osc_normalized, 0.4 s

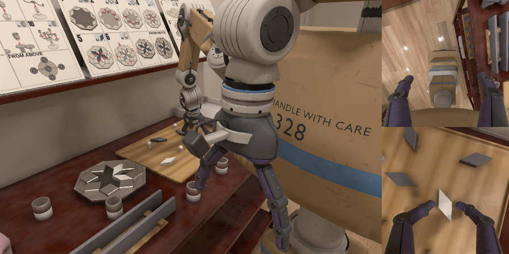R -154 -607 786, -31 -17 -94, -48 88 0, 42, tips 0 -30 146, 0 29 146. L 283 -32 1032, 0 0 -100, 0 -100 0, 126, tips 0 75 146, 0 -74 147. Base. Camera 513 140 1276, -59 -70 -40, -77 64 1

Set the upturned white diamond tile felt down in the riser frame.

[-0.009, -0.007, -0.009, 0.191, -0.347, 0.004, 0.33, 0.000, 0.000, 0.000, 0.000, 0.000, 0.000, 0.000, 0.000, 0.000, 0.000, 0.000, 0.000, -1.00, 0.000, 0.000, 0.000, 0.000, 0.000, 0.000, 0.000, 0.000, 0.000]
